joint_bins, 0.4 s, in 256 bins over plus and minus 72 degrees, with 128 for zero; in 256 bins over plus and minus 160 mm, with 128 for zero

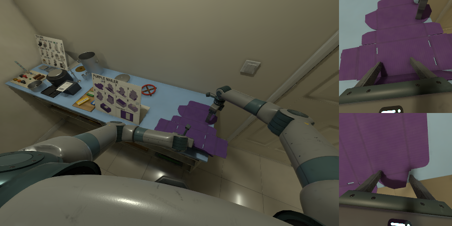R joints 64 24 -87 63 74 -73 -20, 689 -202 14, -3 2 -100, 86 -51 -4, 100. L joints 38 19 -88 114 7 -90 81, 471 -15 19, 52 -9 -85, -17 -99 0, 104. Torso joints 869. Base. Head 12 54. Camera 126 15 765, 57 12 -81, 21 -98 0

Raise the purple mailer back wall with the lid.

128 130 128 135 125 128 134 200 129 127 129 126 129 129 127 207 128 128 128 128 128 128
